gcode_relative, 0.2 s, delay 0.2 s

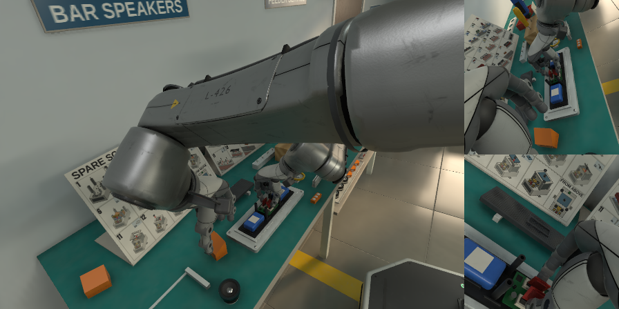R 593 197 52, 4 -1 -100, 98 -17 4, 10, tips 16 33 134, 16 71 136, 7 47 80, -11 44 71. L 566 486 218, 0 0 -100, -21 98 0, 66, tips 12 -10 134, 26 -92 135, 7 -92 135, -11 -44 71. Base. Camera 347 744 565, 48 -73 -49, -86 -49 -11

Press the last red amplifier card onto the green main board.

T1 G91 G1 X0.0 Y0.0 Z1.7 A0.0 B0.0 C0.0 S5.8
T1 M100 (index) -0.1 -1.1 -0.6
T2 G91 G1 X0.0 Y0.0 Z0.0 A0.0 B0.0 C0.0 S66.4
